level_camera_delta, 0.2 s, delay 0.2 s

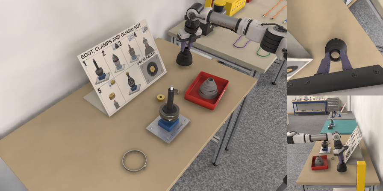R 212 725 1111, -8 98 18, 93 0 38, 28. Base. Camera 1674, -1 69 72, 100 2 0

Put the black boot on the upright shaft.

R495467485500500500492 B500500500
